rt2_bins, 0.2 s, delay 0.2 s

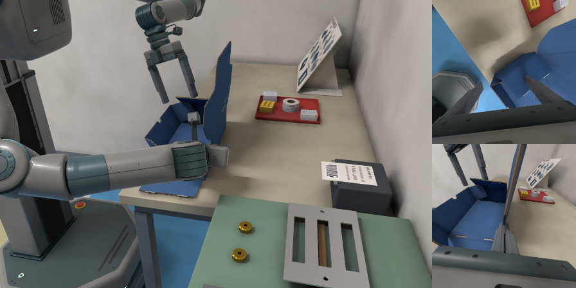R 618 -99 822, -2 91 -42, 100 1 -2, 3. L 462 107 879, 33 -14 -93, 86 -36 36, 122. Base. Camera 806 -909 1313, -19 85 -50, 98 21 -1

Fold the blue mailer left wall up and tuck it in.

0 128 128 128 128 128 128 254 128 124 128 126 126 143 12 128 128 128
